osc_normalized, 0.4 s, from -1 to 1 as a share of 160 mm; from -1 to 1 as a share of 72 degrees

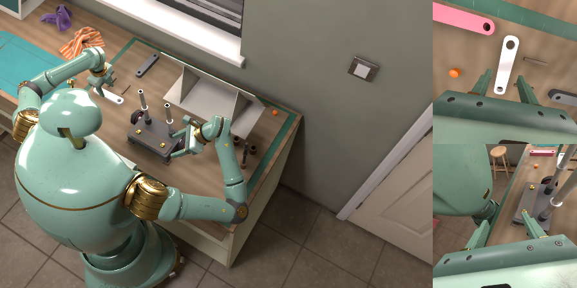R 344 -148 991, -38 66 -65, 87 50 0, 70. L 469 318 866, 0 0 -100, 100 2 0, 54. Base. Camera -167 -631 2248, 41 25 -88, 52 -85 0

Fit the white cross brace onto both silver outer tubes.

[0.000, 0.000, 0.000, 0.000, 0.000, 0.000, -0.27, -0.011, -0.007, -0.196, 0.000, 0.001, 0.006, 0.02, 0.000, 0.000, 0.000]
